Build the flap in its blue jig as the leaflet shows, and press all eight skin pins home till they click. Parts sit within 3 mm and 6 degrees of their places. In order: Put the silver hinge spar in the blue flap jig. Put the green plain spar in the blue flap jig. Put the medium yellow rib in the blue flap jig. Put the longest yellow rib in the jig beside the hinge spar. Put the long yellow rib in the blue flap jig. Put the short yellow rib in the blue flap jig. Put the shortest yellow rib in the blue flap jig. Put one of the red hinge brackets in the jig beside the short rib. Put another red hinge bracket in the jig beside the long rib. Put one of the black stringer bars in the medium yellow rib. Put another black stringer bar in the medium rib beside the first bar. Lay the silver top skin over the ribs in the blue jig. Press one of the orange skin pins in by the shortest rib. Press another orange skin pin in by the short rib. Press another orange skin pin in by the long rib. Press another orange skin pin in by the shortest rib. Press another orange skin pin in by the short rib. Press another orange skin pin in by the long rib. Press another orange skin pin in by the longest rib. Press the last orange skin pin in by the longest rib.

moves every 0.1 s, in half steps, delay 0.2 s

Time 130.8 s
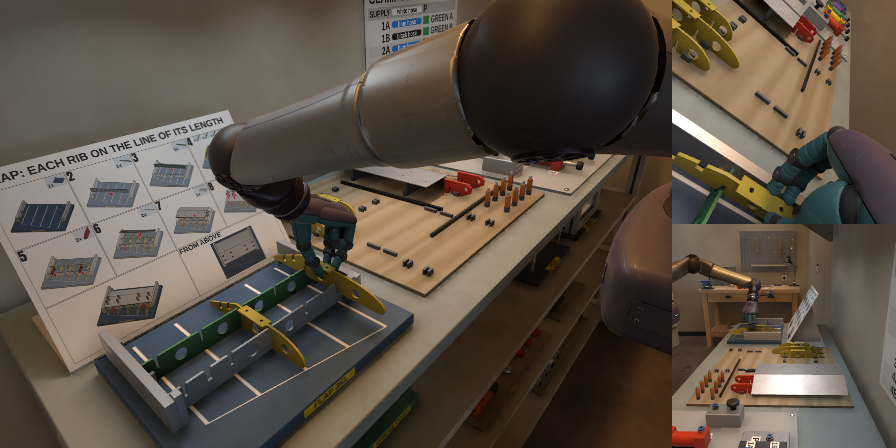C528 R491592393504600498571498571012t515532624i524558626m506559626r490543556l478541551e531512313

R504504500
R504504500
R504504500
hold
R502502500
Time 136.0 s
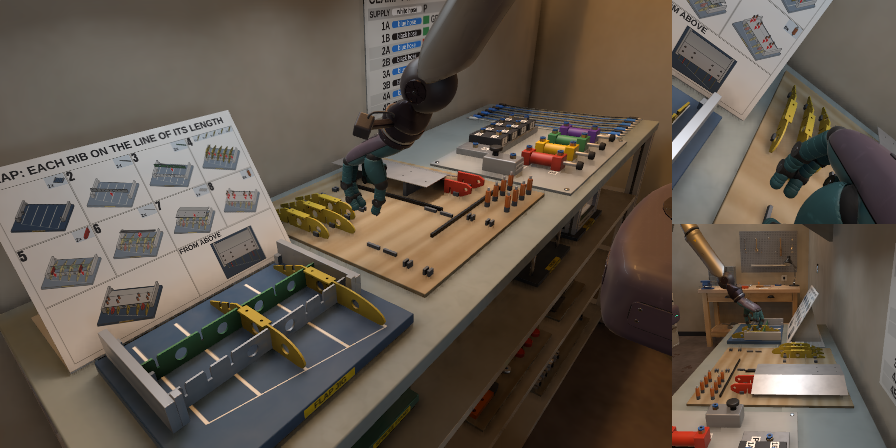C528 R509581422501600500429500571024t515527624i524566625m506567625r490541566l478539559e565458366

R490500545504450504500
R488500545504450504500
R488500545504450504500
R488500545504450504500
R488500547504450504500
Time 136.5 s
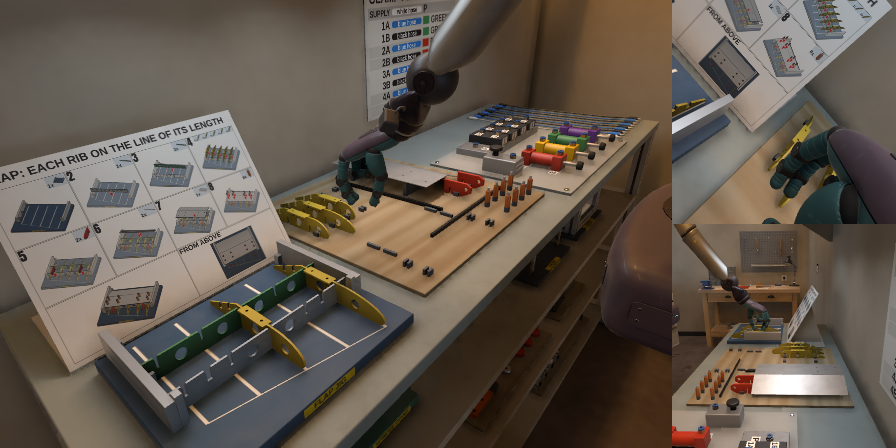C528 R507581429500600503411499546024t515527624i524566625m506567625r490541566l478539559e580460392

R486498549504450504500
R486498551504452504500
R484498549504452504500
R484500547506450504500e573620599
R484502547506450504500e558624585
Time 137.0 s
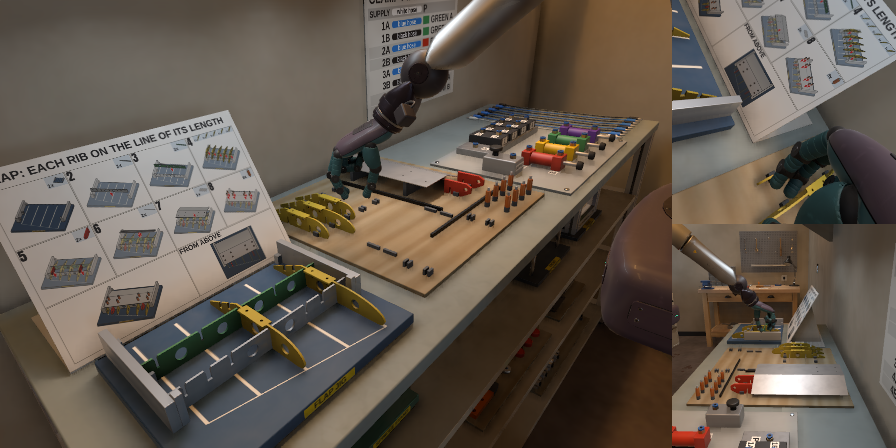C528 R504582439497600506401496511024t515527624i524566625m506567625r490541566l478539559e598474417

R486504545506450504500
R488504545504450504500
R484506543504450504500
R480506543504450502500
R468510544504450502500
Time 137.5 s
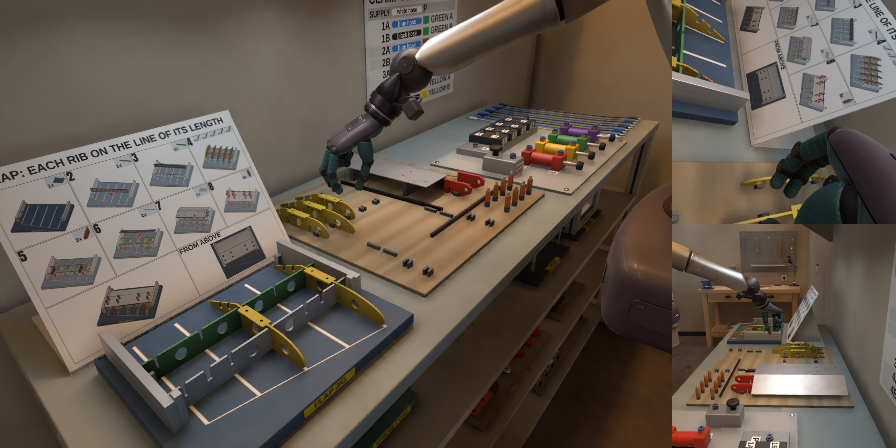C528 R501582448493599508403495477024t515527624i524566625m506567625r490541566l478539559e609496433

R456516540504450500500
R446520541502450500500
R440526541502450500500
R442528541502454500500
R448534539502458500500
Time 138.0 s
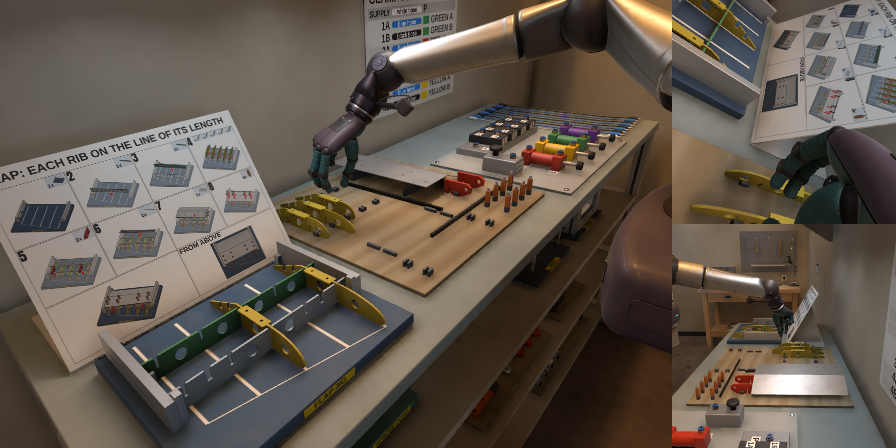C528 R493585457490599507416495446024t515527624i524566625m506567625r490541566l478539559e602515439

R457538530502470500500
R471542521
R483538515
R493532510
R496520506
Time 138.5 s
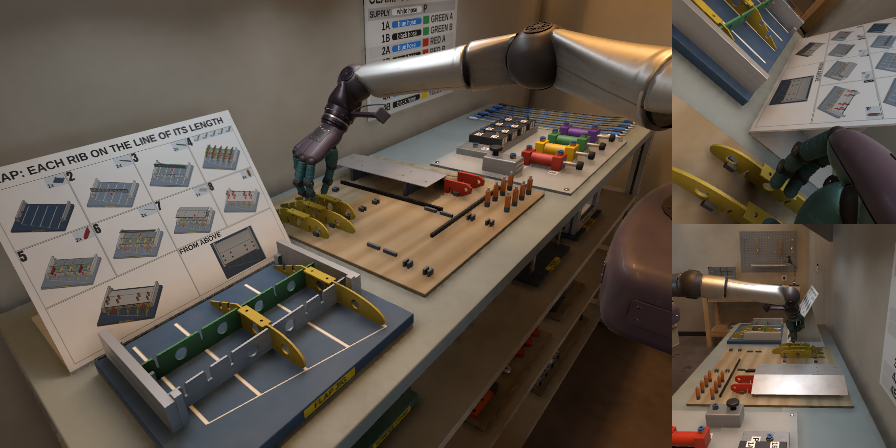C528 R484592464488599505430495428024t515527624i524566625m506567625r490541566l478539559e582528438

hold
hold
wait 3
R500498498
hold
R500498496
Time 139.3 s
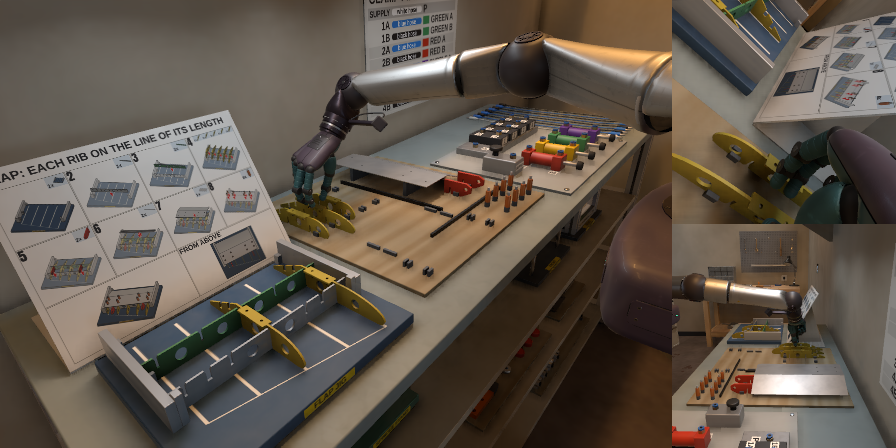C528 R483596465488599506431496428024t515527624i524566625m506567625r490541566l478539559e578531437

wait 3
R502502500
R502508502
R502516502
R502520502
R502518502502500500500
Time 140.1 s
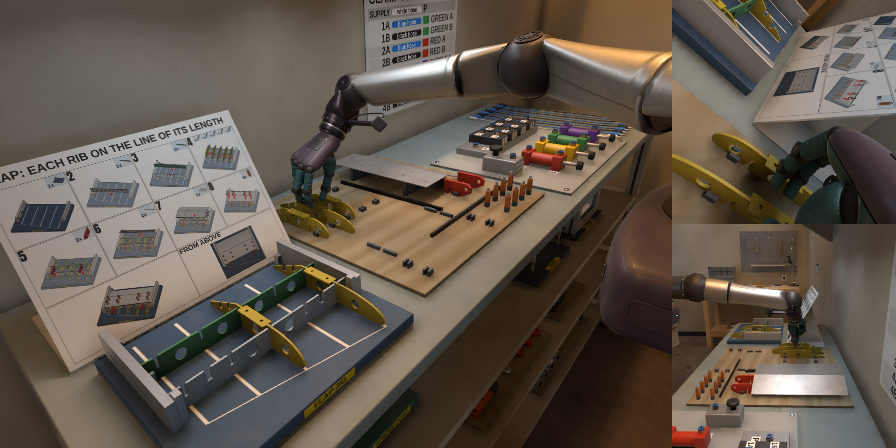C528 R483596465488599506431496428024t515527624i524566625m506567625r490541566l478539559e578531437

R504514502
hold
hold
R502500500
hold
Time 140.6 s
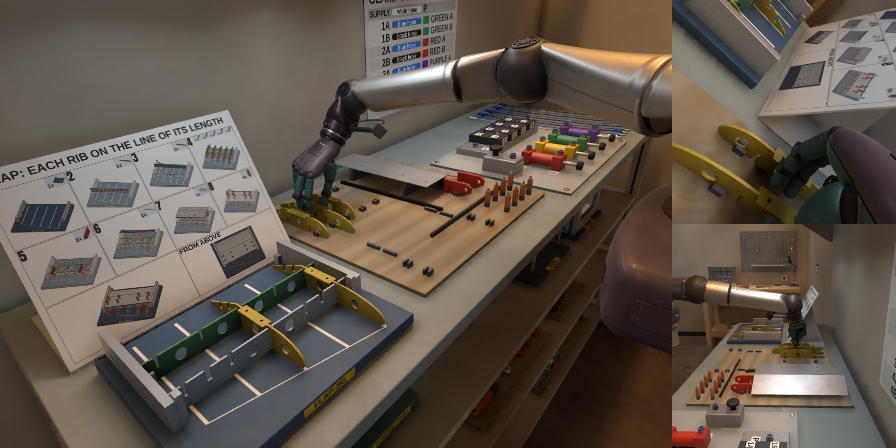C528 R483600466489599506431496428024t515527624i524566625m506567625r490541566l478539559e578533437

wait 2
Rt500505500i500496500m500496500
hold
Rt500505500i500496500m500496500
Rt500504500i500496500m500496500
Rt500504500i500496500m500496500
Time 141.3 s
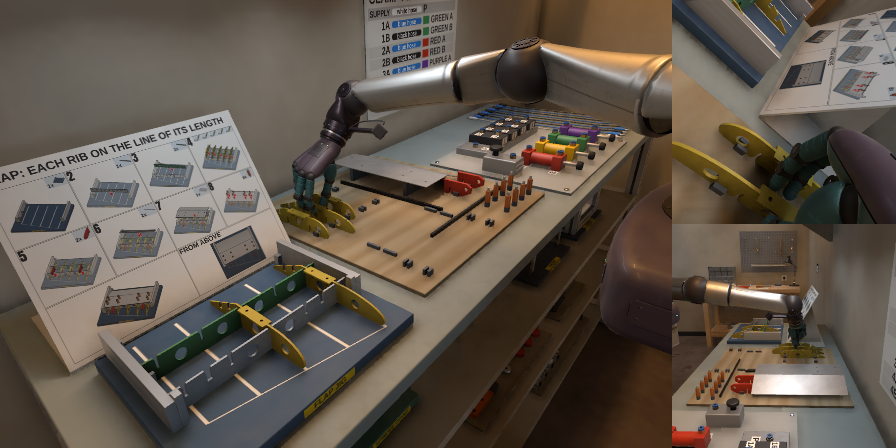C528 R483600466489599506431497428020t515529624i524564625m506564625r490541566l478539559e577533437

Rt500499500i500496500m500501500
Rt501504498i500499499m500499499
Rt501510497i499498499m500497499r500500497l501500498
hold
Ri499497499m500496499r500500497l501501497
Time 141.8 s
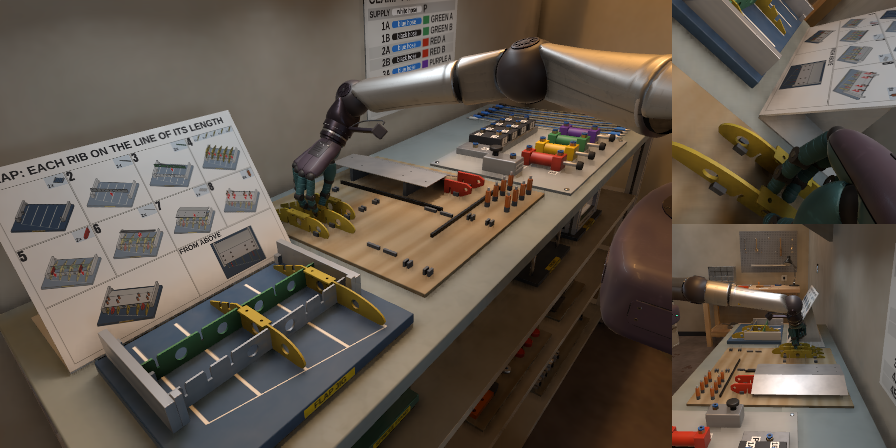C528 R483600466489599506431497428014t515531625i524560626m506561625r490541566l478539559e577533437

Rt501507498i500496499r500500497
Rl500500498
Rm500496498r500500497l500500498
hold
Rr500501497l500501498
R502496498
R502488498r500501498l500501498
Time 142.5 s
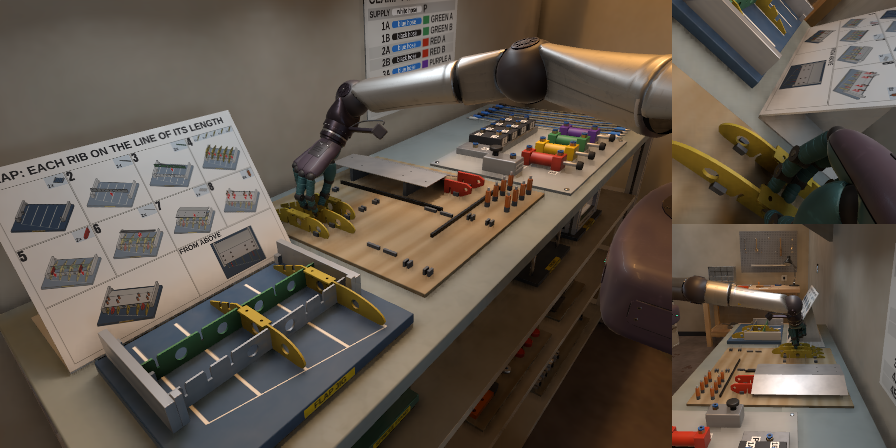C528 R483600466489599506431497428012t515534624i524561625m506561625r490541559l479540554e577533437

R504480498
R504466498
R506454496r500501499l500500499
R511442489498500502500e520474507
R519434481e535468510
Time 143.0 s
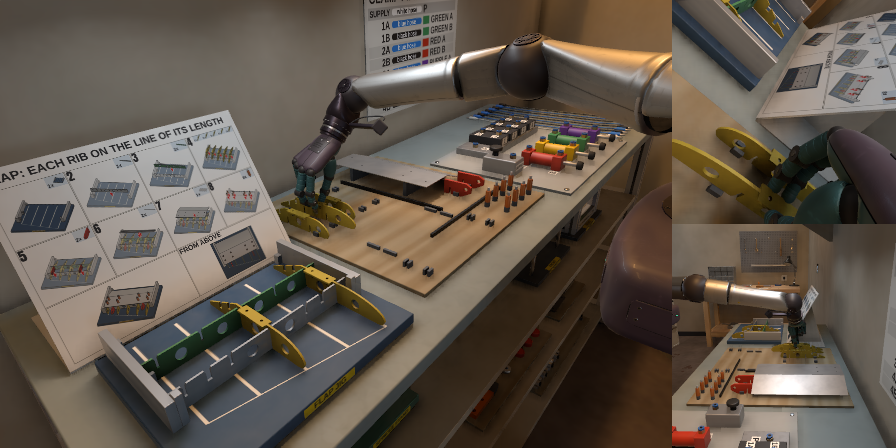C528 R484597466489599506431497428012t515534624i524561625m507561625r490542557l478542552e578531437

R527428473496500502500
R530428464496500502500
R537438446
R544456426
R551474405
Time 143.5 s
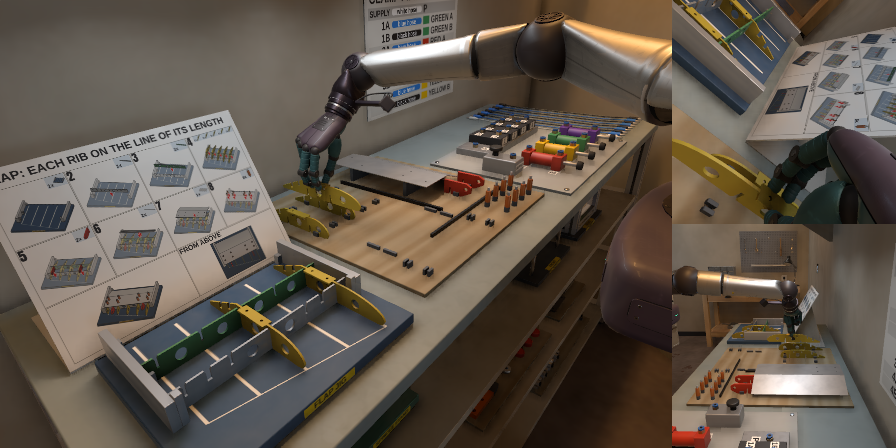C528 R487586463487599505431495428012t515534624i524561625m506561625r490542556l478541551e585524438

R557488391
R558494385e586464500
R560498385e582466496
R558498383
R554498381
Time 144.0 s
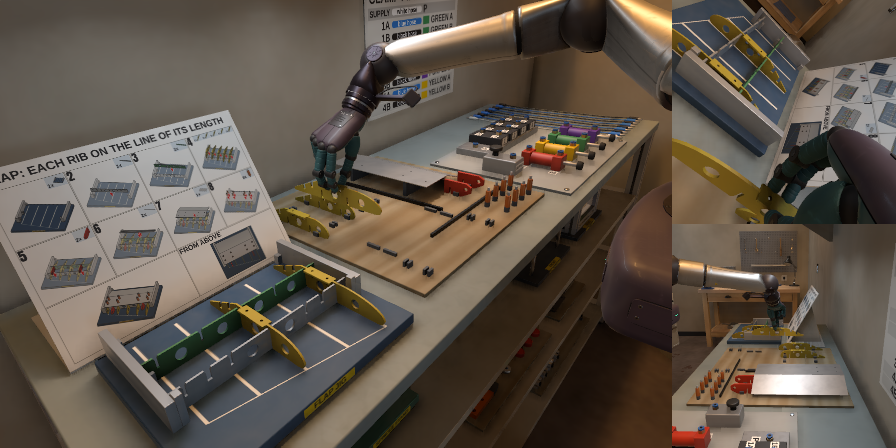C528 R497580443487599505431494428012t515534624i524561625m506561625r490542556l478541551e601515439

R532500380
R504500382
R474502383
R452502382498500500500
R440504385
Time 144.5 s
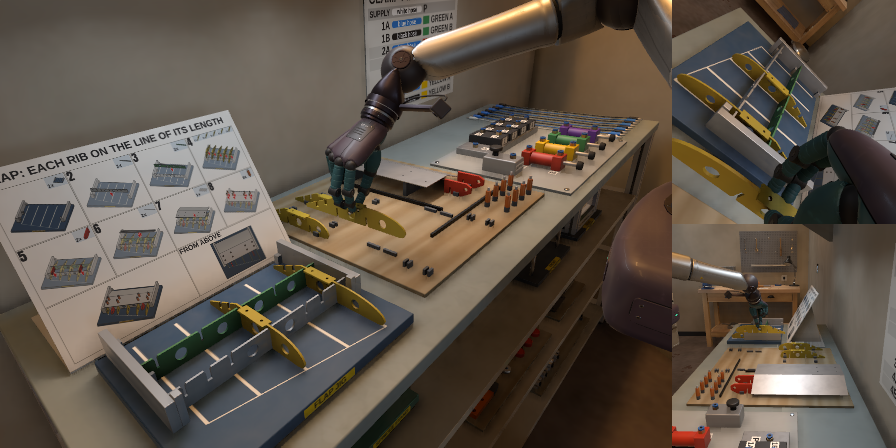C528 R503580421487599504431494428012t515534624i524561625m506561625r490542556l478541551e611507437

R436504387
R437502391e411476480
R437502393e409478476
R439504399e411480472
R443510409e415484472
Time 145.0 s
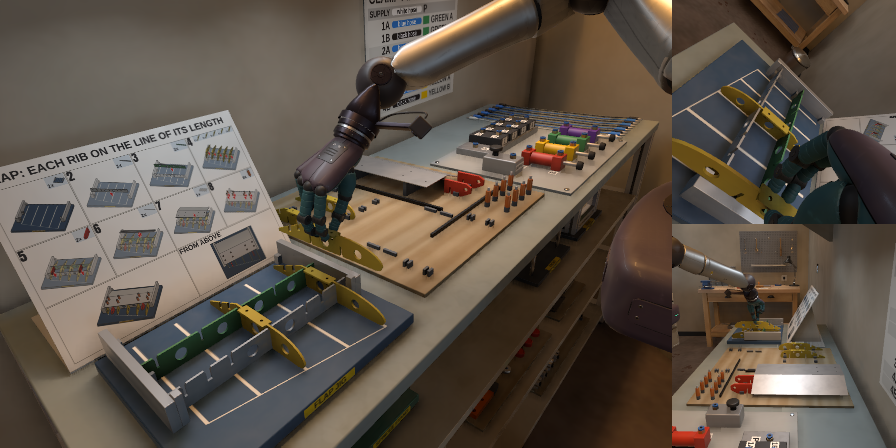C528 R491581399487599504431494428012t515534624i524561625m506561625r490542556l478541551e597501435

R452518426
R461522444
R472522461
R481518473
hold
